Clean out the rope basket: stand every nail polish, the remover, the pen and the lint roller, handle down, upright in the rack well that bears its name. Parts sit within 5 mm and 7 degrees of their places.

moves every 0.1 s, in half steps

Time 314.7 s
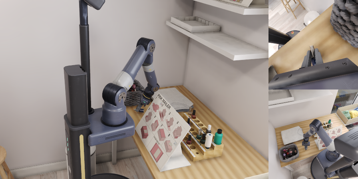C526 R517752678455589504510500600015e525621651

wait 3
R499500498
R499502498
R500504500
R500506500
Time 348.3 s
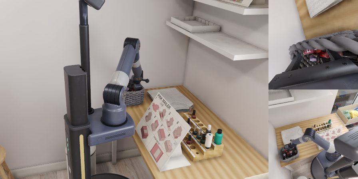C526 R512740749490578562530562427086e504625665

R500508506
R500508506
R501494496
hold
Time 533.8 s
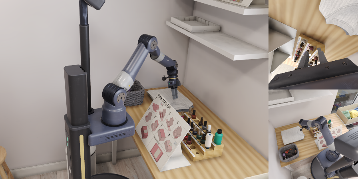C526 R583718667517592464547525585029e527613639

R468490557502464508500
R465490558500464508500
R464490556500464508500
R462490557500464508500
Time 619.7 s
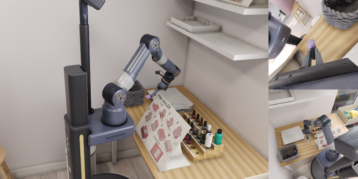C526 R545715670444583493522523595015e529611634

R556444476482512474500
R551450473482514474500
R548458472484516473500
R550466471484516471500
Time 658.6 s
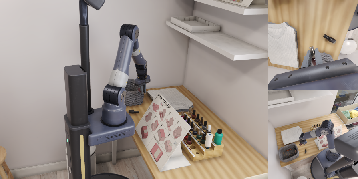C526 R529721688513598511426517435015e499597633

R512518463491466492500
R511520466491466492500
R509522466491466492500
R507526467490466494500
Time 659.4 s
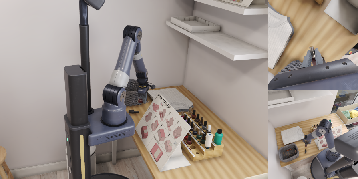C526 R532733673517598505471510405015e504600636

R497530468491466498500
R497530468492466500500
R497528468492464500500
R495528468492466500500
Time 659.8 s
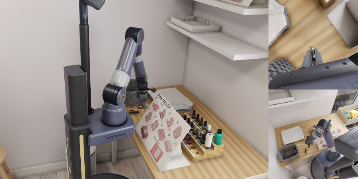C526 R531740667516599503498504400015e507602639

R494528473492468500500
R495532476494474502500
R497534482496484501500
R497534490498492501500
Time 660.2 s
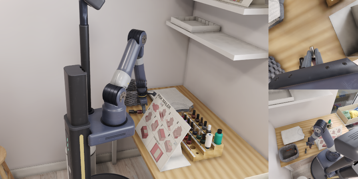C526 R530747662515599502514499401015e511607643

R497530497
R498520499
R499512498
hold
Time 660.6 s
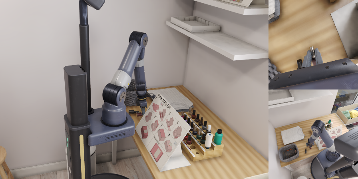C526 R530752662515599502515500401015e513611647

R499502498
hold
hold
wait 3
R499502498
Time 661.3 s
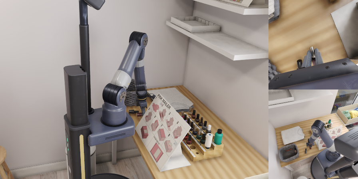C526 R530752662515599502514500401015e513611648

R499506498
R499508498
R499508498
R499508498
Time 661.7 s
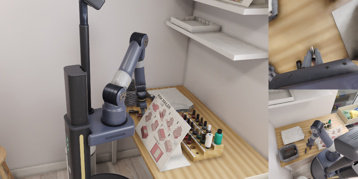C526 R530754662515599502515500401015e514612649

R499510498
R500510500
R502508499
R499508498
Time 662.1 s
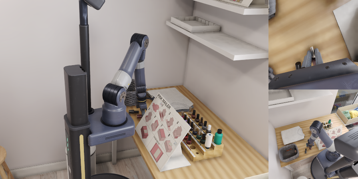C526 R530756663515599502515500401015e515614651

R499508498
R499504498
hold
hold
R499500498500500500521
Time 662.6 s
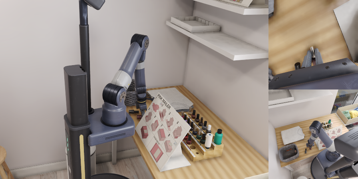C526 R530757663514599502514500401015e515615651

hold
hold
hold
hold
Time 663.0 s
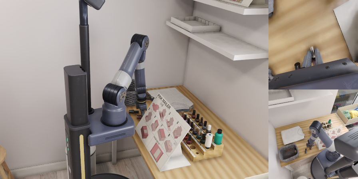C526 R530757662514599502514500401015e515616652

hold
hold
hold
R499496498
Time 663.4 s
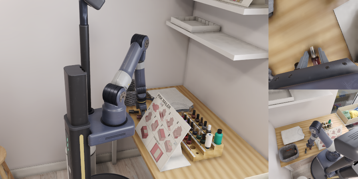C526 R530757662514599502514500401036e515616652

R499492498
R499484498
R499474498
R501466498500502500500
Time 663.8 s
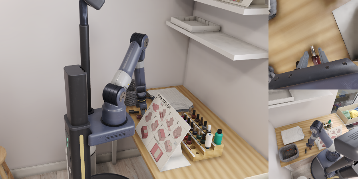C526 R530754663515599502514500401036e514613649

R504464499500506500500
R508468500499512498500
R515476500498520499500
R519484501498528501500
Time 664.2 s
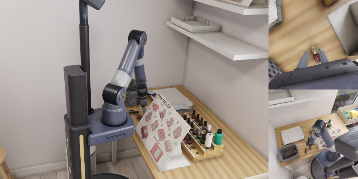C526 R531748663515599500508499400036e511608644

R523490502498532501500
R525492501496536499500
R525492499496538499500
R523492500496536501500
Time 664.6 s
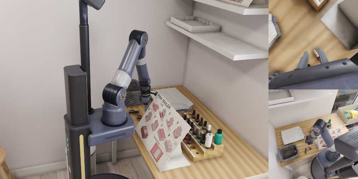C526 R537746663514599493478496402036e513608644

R521492500496536501500
R521492502496536499500
R519492501496536499500
R517490501498536501500
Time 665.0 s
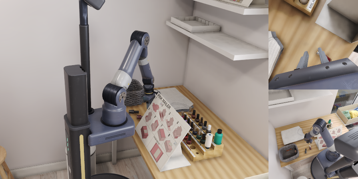C526 R541744664511598486453493412036e515609643

R517488501498538501500
R515486502496536501500
R515488502496536501500
R513488502497538503500
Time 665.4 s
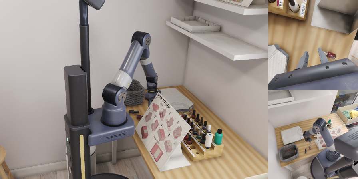C526 R545741665506598482430491429036e517609643

R511488503497538503500
R511488503495536504500
R509490502495538504500
R506492500495538504500
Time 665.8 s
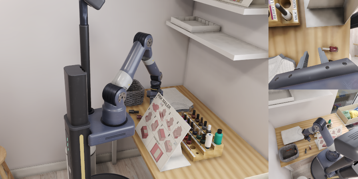C526 R547739666497597478413487453036e520611643

R504492499495536504500
R504492499493536504500
R499494498493536504500
R499496498493534506500
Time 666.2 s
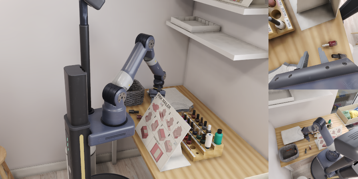C526 R548738666488596475404482479036e523613643

R498496499491534507500
R498498499491536507500
R495500497491536507500
R495502497490534507500
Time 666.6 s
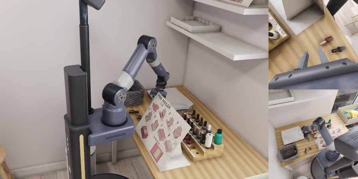C526 R547738666476593474403477507036e527616643

R493502498490532507500
R493502496490532507500
R490504494488534508500
R490506494488534508500
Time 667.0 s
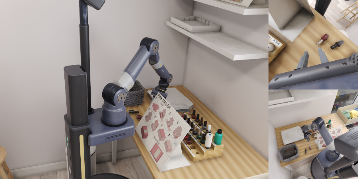C526 R546738665464589473409474533036e530619644

R490508494488532510500
R488508495486530510500
R488510495484530509500
R486510496484532509500
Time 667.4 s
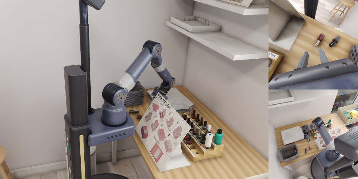C526 R544740665453584474420472554036e535624645

R486512494484532511500
R485512492484530511500
R486512494482530511500
R486510494482530511500
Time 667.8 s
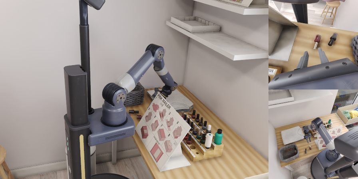C526 R541743664439576476440476576036e540630645

R486510496480530512500
R484510496480528512500
R486510496480528512500
R486508496481528514500
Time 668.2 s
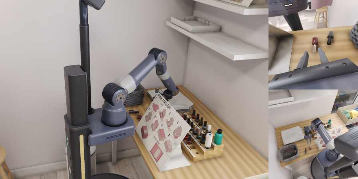C526 R538746663428567480461484591036e544636645

R486508496479526514500
R489508497480524512500
R489506499482522511500
R491504498486518510500
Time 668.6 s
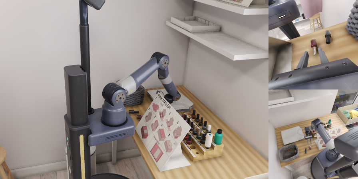C526 R535748663419556485480496598036e548642645

R496502499491512507500
R498500499495506504500
hold
hold
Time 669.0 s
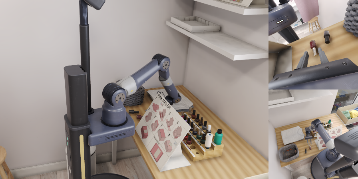C526 R535748663416553488485500599036e549644645

hold
R497502497
R495504497502500499503
R495506497
R493506498499500498496
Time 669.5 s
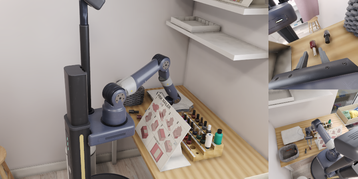C526 R534749663416553488486499599039e549645645

R493508498499500498494
R493508498
R493508498
R493508498
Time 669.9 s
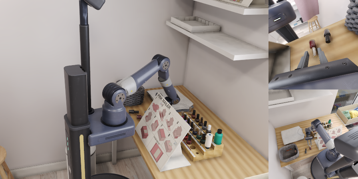C526 R533751663416554488486500599033e549645645

R493508498
R493508498
R493508496
R491508496
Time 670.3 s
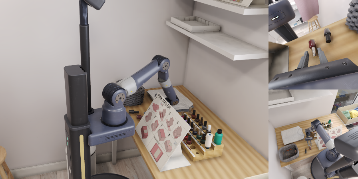C526 R531753663416554488486500599033e549647646

R491508498
R493508498
R493508498
R491506496
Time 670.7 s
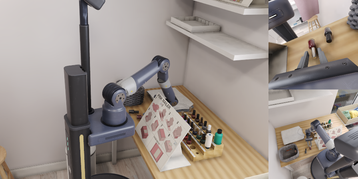C526 R530755663416554488485500599033e549648647

R491506496
R493506498
R496504499
hold
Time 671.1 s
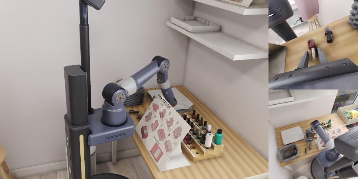C526 R528757662416554488485500599033e549649647

R498500499
hold
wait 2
R499498498500498500495
hold
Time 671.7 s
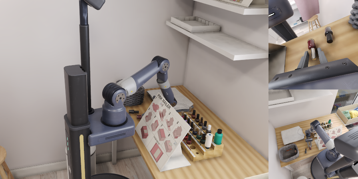C526 R528757662417554487485500599028e549649647

R499498498500500500495
R499500498500500500495
hold
R499498498500500500495
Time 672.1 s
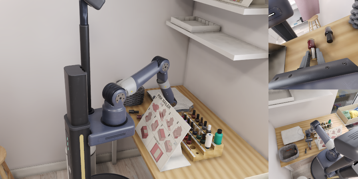C526 R528757662416553487485500599019e549649648

hold
R499498498502500499495
hold
R499500498500500500495
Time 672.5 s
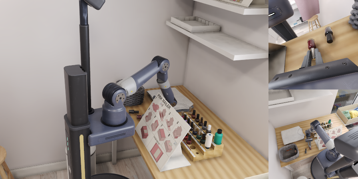C526 R528757662417554487485499599015e549649647

hold
R499500498499500498495
hold
hold
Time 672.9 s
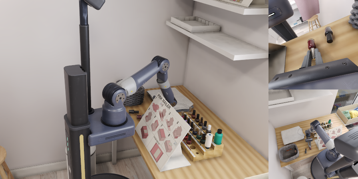C526 R528757662417554487485500599015e549649647

R499496498
R499492498
R498484499
R497476497
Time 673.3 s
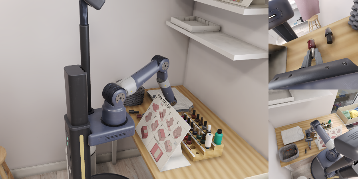C526 R528755662417554487485500599015e549647647

R499460496
R505446496499502498500
R527444494495504491500
R553448489491506482500
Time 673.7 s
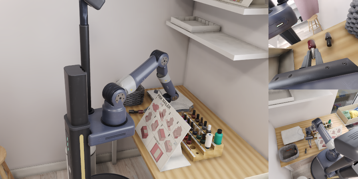C526 R533744661420558488487503599015e546638644

R572456484488508474500
R582462481487510470500
R587462477487512468500
R584460474487512468500
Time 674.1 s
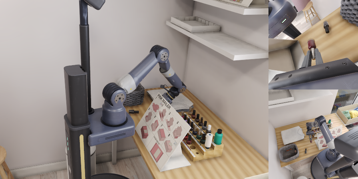C526 R551735657433574487497514599015e545628636

R585456471487514468500
R582454468487516468500
R580450467487516468500
R576446466487516468500
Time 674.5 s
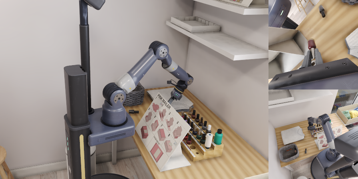C526 R569725651451586486514523596015e543620629

R574444462487518470500
R571444459489518470500
R569442457489518470500
R568438456489520470500
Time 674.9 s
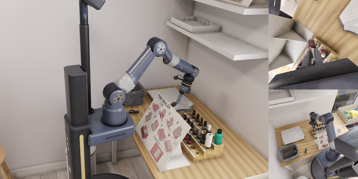C526 R585713642470594485533525591015e539612622

R562442453490520472500
R557448451488520472500
R553454443488522472500
R547462439488522472500
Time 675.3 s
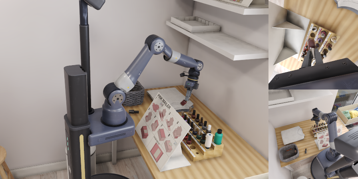C526 R598702631487597480553524582015e535607616

R541472432486524473500
R536482429485524475500
R531494425485522477500
R525502420485522477500
